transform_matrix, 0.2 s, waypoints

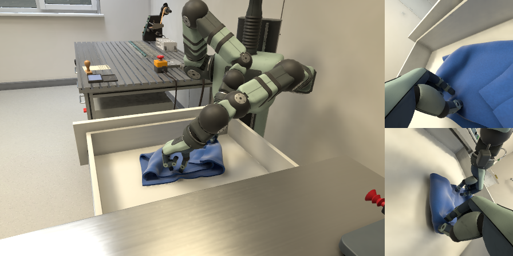R 436 -5 805, 5 -5 -100, 97 -22 6, 0, tips 13 33 104, 13 48 105, 6 38 53, -8 36 47. L 608 -59 785, -1 -1 -100, -12 99 0, 7, tips 14 -25 105, 13 -52 105, 5 -37 59, -8 -34 53. Camera 1155 200 1221, -83 -32 -45, -38 92 4
right matrix: 0.224 0.973 0.054 0.436 0.974 -0.221 -0.045 -0.005 -0.032 0.063 -0.998 0.805; gripper: 0.000; thumb: 0.013 0.033 0.104; index: 0.013 0.048 0.105; middle: 0.006 0.038 0.053; ring: -0.008 0.036 0.047
left matrix: -0.992 -0.123 -0.014 0.608 -0.123 0.992 -0.005 -0.059 0.015 -0.004 -1.000 0.785; gripper: 0.007; thumb: 0.014 -0.025 0.105; index: 0.013 -0.052 0.105; middle: 0.005 -0.037 0.059; ring: -0.008 -0.034 0.053

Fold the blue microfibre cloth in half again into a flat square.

right matrix: 0.189 0.981 0.037 0.431 0.982 -0.188 -0.024 -0.007 -0.017 0.041 -0.999 0.802; thumb: 0.018 0.069 0.082; index: 0.021 0.014 0.082; ring: -0.008 0.035 0.048
left matrix: -0.989 -0.149 -0.003 0.613 -0.149 0.989 -0.007 -0.060 0.004 -0.006 -1.000 0.783; gripper: 0.006; thumb: 0.013 -0.026 0.105; index: 0.012 -0.052 0.105; middle: 0.005 -0.037 0.060
